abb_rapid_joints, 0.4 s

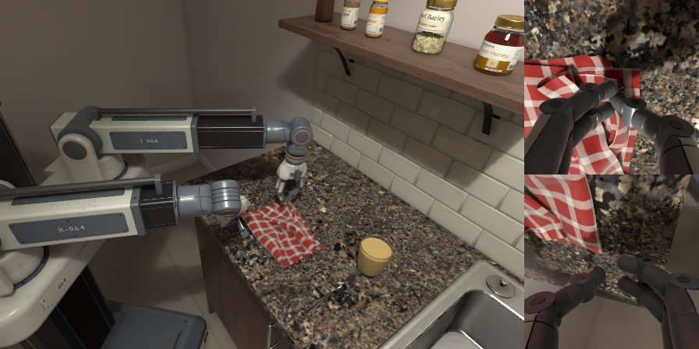R joints -22 89 46 36 -81 156, 460 149 84, -9 58 -81, -75 -58 -33, 10, tips 0 -15 146, 12 13 147, -12 13 146. L joints 13 90 159 2 -96 -162, 593 292 50, -9 -5 -99, 85 51 -10, 0, tips 0 8 146, 12 -3 147, -12 -4 147. Torso joints 692. Camera 646 -485 744, -14 78 -61, 98 19 2
T_ROB_R: MoveAbsJ [-22.2,88.8,45.9,35.6,-81.2,156.0], vmax, fine, tool0;
T_ROB_R: g_MoveTo 10.3;
T_ROB_R: Set_thumb [0.0,-14.5,145.7];
T_ROB_R: Set_index [11.5,12.9,146.8];
T_ROB_R: Set_middle [-11.5,13.0,146.4];
T_ROB_L: MoveAbsJ [13.4,90.2,158.8,1.8,-95.7,-162.2], vmax, fine, tool0;
T_ROB_L: g_MoveTo 0.0;
T_ROB_L: Set_thumb [0.0,8.3,146.1];
T_ROB_L: Set_index [11.5,-2.6,147.4];
T_ROB_L: Set_middle [-11.5,-3.8,146.9];
Set_torso [691.9];

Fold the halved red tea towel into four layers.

T_ROB_R: g_MoveTo 10.8;
T_ROB_R: Set_thumb [0.0,-15.2,145.8];
T_ROB_R: Set_index [11.5,13.2,146.6];
T_ROB_R: Set_middle [-11.5,13.3,146.6];
T_ROB_L: MoveAbsJ [12.6,89.7,138.8,1.8,-95.1,-161.4], vmax, fine, tool0;
T_ROB_L: Set_thumb [0.0,-4.8,139.9];
T_ROB_L: Set_index [11.5,8.3,142.0];
T_ROB_L: Set_middle [-11.5,6.2,142.9];
